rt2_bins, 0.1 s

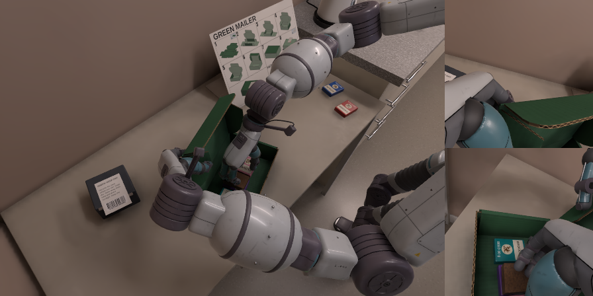R 497 401 866, -13 -12 -98, 32 93 -15, 46, tips 21 25 153, 29 92 155, 6 92 154. L 590 506 976, -9 -74 -67, -98 -6 19, 36, tips 21 -27 153, 30 -84 154, 6 -83 154. Base. Camera 284 819 1628, 34 -48 -81, -81 -59 0

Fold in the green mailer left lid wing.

0 128 128 128 128 128 128 148 128 128 128 128 128 128 128 128 128 128 128 128 128 128 129 190 128 128 128 128 129 128 128 129 128 128 128 128
